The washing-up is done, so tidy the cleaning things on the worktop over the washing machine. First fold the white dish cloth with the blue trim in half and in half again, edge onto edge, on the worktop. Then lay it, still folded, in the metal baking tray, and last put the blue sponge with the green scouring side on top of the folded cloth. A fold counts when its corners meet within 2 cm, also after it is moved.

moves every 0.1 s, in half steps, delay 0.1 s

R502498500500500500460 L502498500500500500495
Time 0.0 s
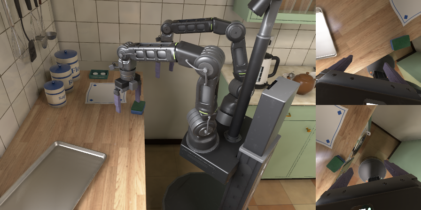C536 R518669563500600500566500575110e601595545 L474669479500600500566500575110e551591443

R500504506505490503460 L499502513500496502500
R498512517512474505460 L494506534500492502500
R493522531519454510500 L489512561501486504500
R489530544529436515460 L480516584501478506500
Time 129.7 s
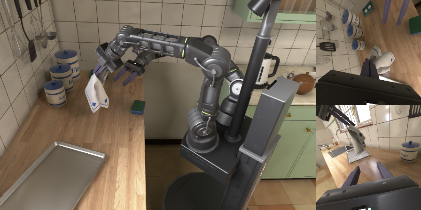C536 R457666527443531424420500560060e579629580 L438633489445576534565565460002e556591441

hold
hold
hold
hold
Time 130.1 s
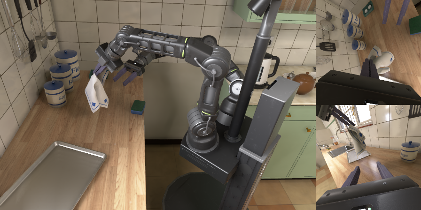C536 R457666527443531424420500560060e579629580 L438633489445576534565565460002e556591441

hold
hold
hold
hold
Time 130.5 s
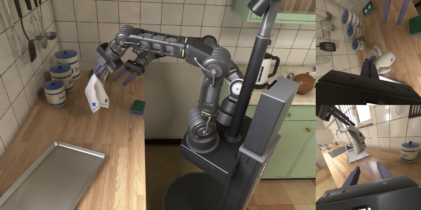C536 R457666527443531424420500560060e579629580 L438633489445576534565565460002e556591441

hold
hold
R503498497500498500490
R503502479498498500500
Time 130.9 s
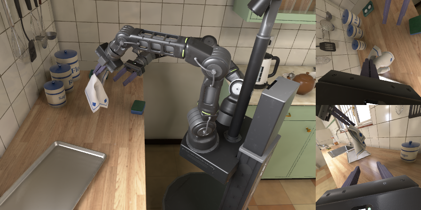C536 R457666527443531424420500560060e579629580 L438633489445576534565565460002e556591441

R499506457497496503500
R498510436495494503500
R497514424493492504500e474518488
R497516416493492504500e469520485
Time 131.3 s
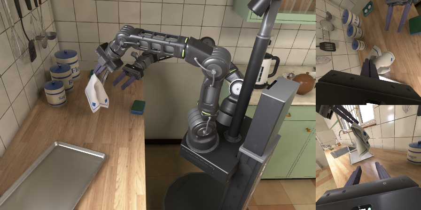C536 R456668514446527420417500556050e575632579 L438633489445576534565565460002e556591441

R495516417493492504500e469526485
R494514427493494506500e469528485
R490512436495496503500e470524481
R486510446
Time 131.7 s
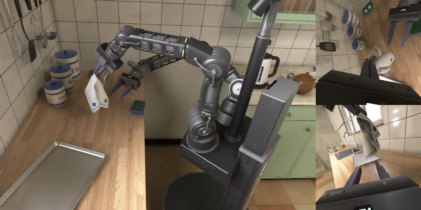C536 R454672498450521416414500552050e568637575 L438633489445576534565565460002e556591441

R482508453
R479508458
R479510458500500502480
R480508462
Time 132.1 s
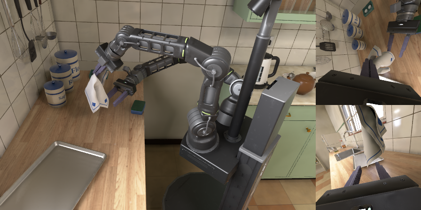C536 R449674489450521416414500551050e563640571 L438633489445576534565565460002e556591441

R484506469
R492502484
hold
hold
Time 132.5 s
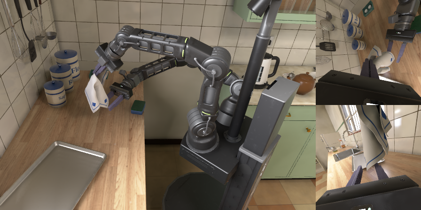C536 R446676484450521416414500551039e559642566 L438633488445576534565565460002e556591441

R504498501500500500466
hold
hold
hold
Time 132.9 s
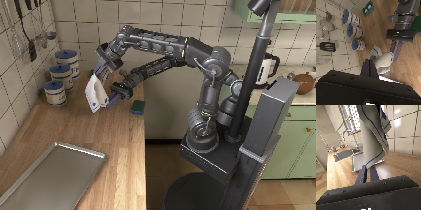C536 R446676484450521416414500551004e559642566 L438633489445576534565565460002e556591441

hold
hold
hold
hold
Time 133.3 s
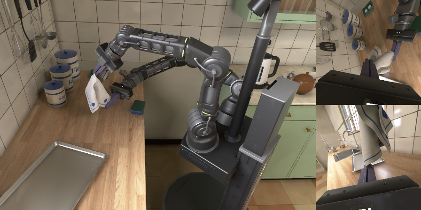C536 R446676484450521416414500551002e559642566 L438633489445576534565565460002e556591441

hold
hold
hold
hold
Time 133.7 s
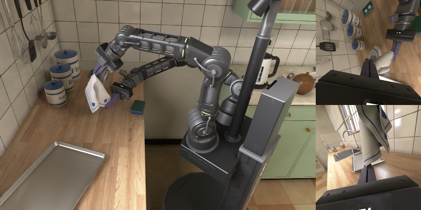C536 R446676484450521416414500551002e559642566 L438633489445576534565565460002e556591441

hold
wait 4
R509490518507502502500 L502498501
R514482538516502506500 L503500503
R518474555523502509500 L503500503
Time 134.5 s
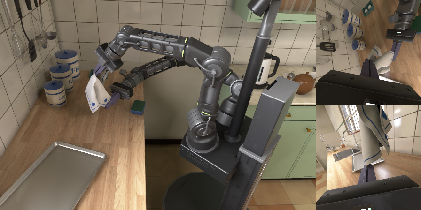C536 R446675485449522417415498552002e560641566 L438633489445576534565565460002e556591441

R522472562525504510500 L501502504498498500500
R521470567527504510500 L501502504
R519470567529504509500 L501502506500500502500
R516464564530504511500 L501504504
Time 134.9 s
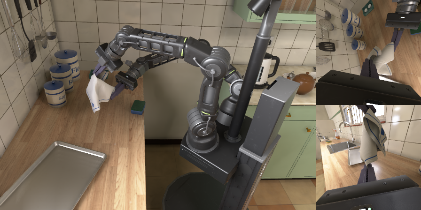C536 R450669498445533424417483553002e568629570 L438634490445577533566564460002e556591442

R511460561530504511500 L501502504
R505454559536504512500 L502504508
R498450556541504514500 L501510510
R492444550543506516500 L501512510
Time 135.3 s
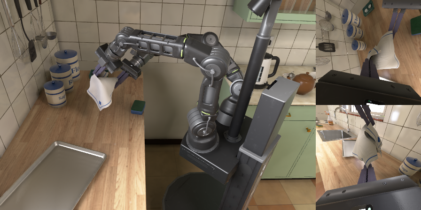C536 R452661512439546435421464549002e577618567 L437635491444576534565565460002e555591442

R487442545544508518500 L502510510
R484440541544508518500 L503510512
R481438540543506516500 L503512512
R479436538543506516500 L501512512
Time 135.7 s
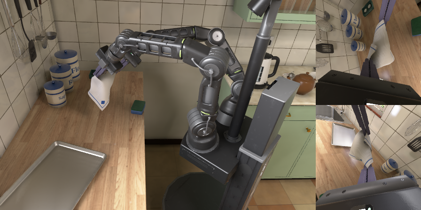C536 R448647524429557458429438534002e581608557 L437639494444576533565565460002e554591442

R480436534543506516500 L501512512
R481432532539506517500 L504514517
R481432530537506515500 L504518524e494498510
R482432525534506514500 L503522528
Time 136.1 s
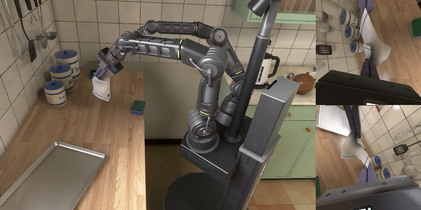C536 R444635530423559476437424517002e581606550 L437642497445576534565565461002e553591442

R481432521530506513500 L503524528500500500523
R486442518523506511500 L504518524
R491456515518504508500 L504512516498500500538
R497472511 L505510505
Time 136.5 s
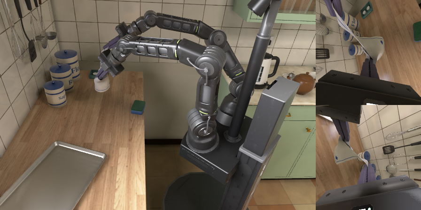C536 R439622535417556492444417500002e578606543 L437646503444576534565565461003e551591443

R501488504
L503502497
hold
hold
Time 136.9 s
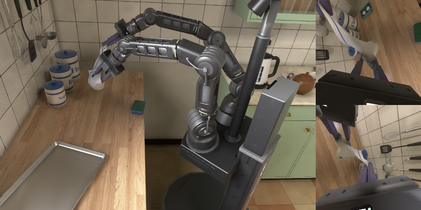C536 R438619535417555496445417497002e576607542 L437647504444576534565565461039e551591443

L505498497501498498510
L514492484510494491500
L528488470519488485500
L540490463531480478500
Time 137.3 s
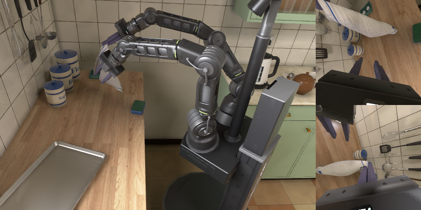C536 R439619536416555495445416498002e577606542 L438647502446577535568564464040e552591443

L547498465542474469500
L543512481547472465500
L532524498546470463500
L529534509548470463500
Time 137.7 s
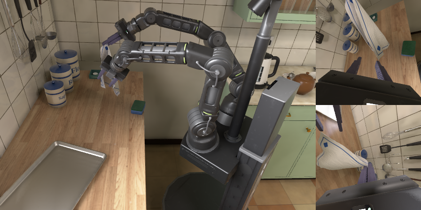C536 R439619536416555495445416498002e577607542 L447648495456575550586550500050e559592440

L531538515548470463500e503502495
L531540517548470463500e503502497
L529538515545472466500
L524532514536478472500
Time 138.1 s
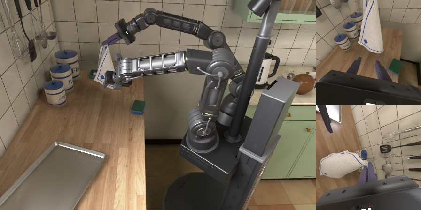C536 R439619536416555495445416498002e576607542 L453657499463565566592518534050e559592439

L519522510526484481500
L512510505514492490500
hold
hold
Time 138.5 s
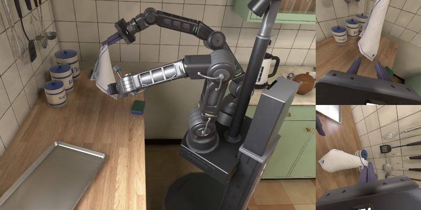C536 R439619536416555495445416498002e576607542 L456661500463558573589500545050e559592437

hold
hold
hold
R506496500
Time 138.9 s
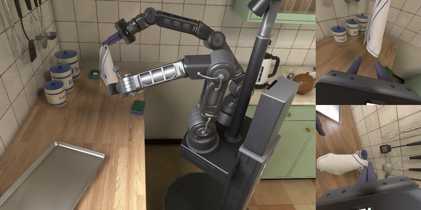C536 R439619536416555495445416498002e576607542 L456661500464558573589500545050e559592437

hold
hold
R504498501
hold
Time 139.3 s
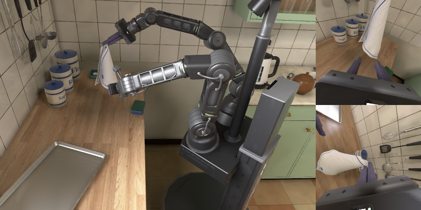C536 R439619536416555495445416498002e577607542 L456661500464558573589500545050e559592438

hold
hold
hold
hold
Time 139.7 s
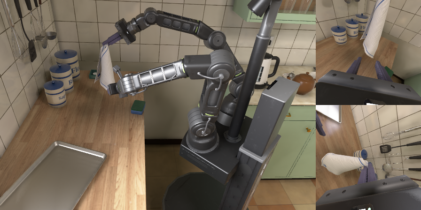C536 R439619536416555495445416498002e577607542 L456661500464558573589500545050e559592438

hold
hold
hold
hold
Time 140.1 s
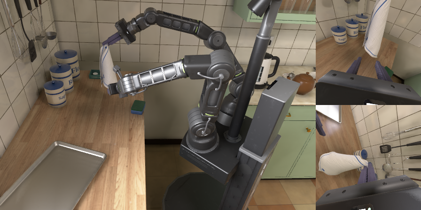C536 R439619536416555495445416498002e577607542 L456661500464558573589500545050e559592438

hold
hold
hold
hold
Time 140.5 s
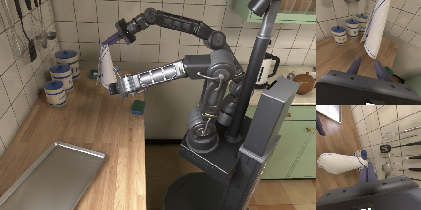C536 R439619536416555495445416498002e577607542 L456661500464558573589500545050e559592438

hold
hold
hold
hold
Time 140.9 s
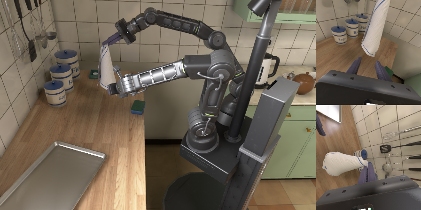C536 R439619536416555495445416498002e577607542 L456661500464558573589500545050e559592438

hold
hold
hold
hold
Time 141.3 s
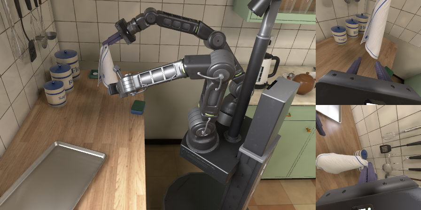C536 R439619536416555495445416498002e577607542 L456661500464558573589500545050e559592438

hold
hold
hold
hold
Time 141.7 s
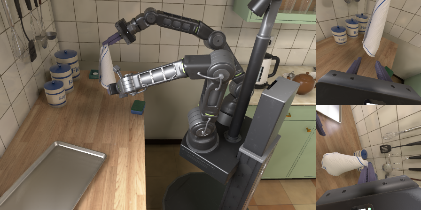C536 R439619536416555495445416498002e577607542 L456661500464558573589500545050e559592438

hold
hold
hold
hold
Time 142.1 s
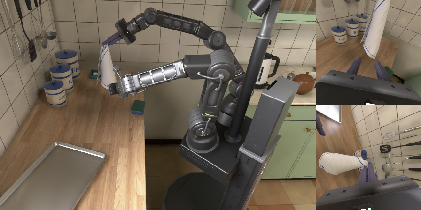C536 R439619536416555495445416498002e577607542 L456661500464558573589500545050e559592438

hold
hold
hold
hold
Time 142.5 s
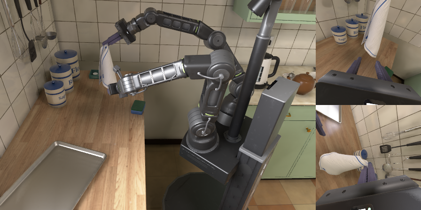C536 R439619536416555495445416498002e577607542 L456661500464558573589500545050e559592438

hold
hold
hold
hold
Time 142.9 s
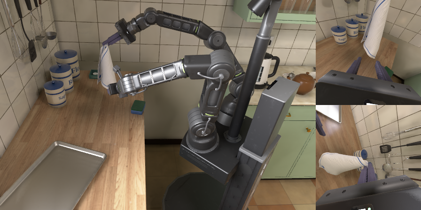C536 R439619536416555495445416498002e577607542 L456661500464558573589500545050e559592438

hold
hold
hold
hold
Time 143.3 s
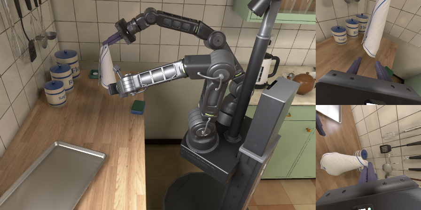C536 R439619536416555495445416498002e577607542 L456661500464558573589500545050e559592438

hold
hold
hold
hold
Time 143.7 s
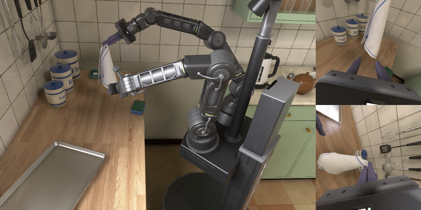C536 R439619536416555495445416498002e577607542 L456661500464558573589500545050e559592438

hold
hold
hold
hold
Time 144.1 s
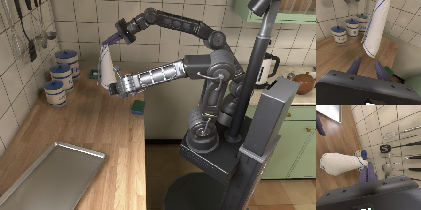C536 R439619536416555495445416498002e577607542 L456661500464558573589500545050e559592438

hold
hold
hold
hold
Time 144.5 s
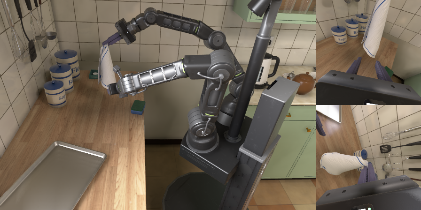C536 R439619536416555495445416498002e577607542 L456661500464558573589500545050e559592438

hold
hold
hold
L485500506500504500480
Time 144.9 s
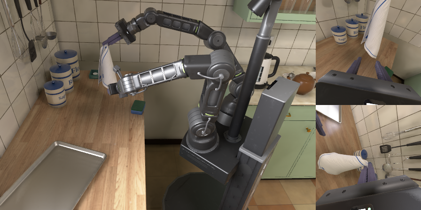C536 R439619536416555495445416498002e577607542 L456661500464558573589500545050e559592438

L464502511500508500500
L444504514500512500500
L436504516500516502500
L435504519500516502500
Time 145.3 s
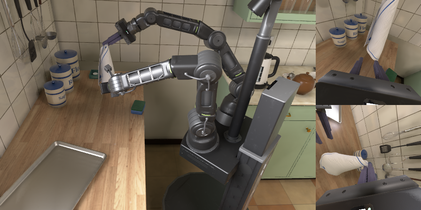C536 R439619536416555495445416498002e577606542 L446662503469558575592500538034e548593437

L435504521500514502500
L444504524502514501500
L456506530502512501500
L472506534
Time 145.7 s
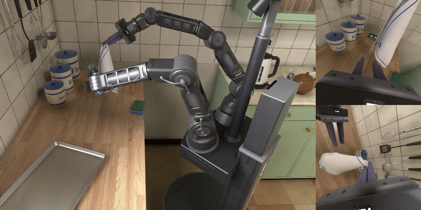C536 R439619536416555495445416498002e577606542 L432664508478557579596500527030e528598437

L483506537
L493506539
L498508540
L498510540
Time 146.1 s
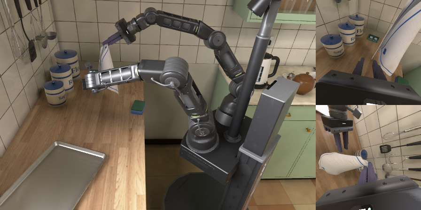C536 R439618536416555495445416498002e577606542 L428666516479557579597500525030e521601439

L498508540
L499506537
L500506533500500500470
L505502519
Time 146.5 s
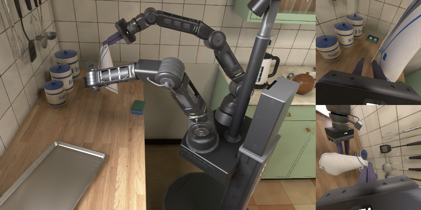C536 R439619536416555495445416498002e577606542 L428668525479557579597500526030e517603440

hold
L508496500
hold
hold
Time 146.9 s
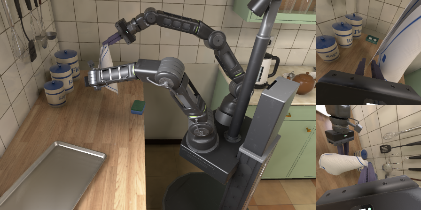C536 R439619536416555495445416498002e577606542 L428668526479557579597500526017e517603441

hold
hold
hold
hold
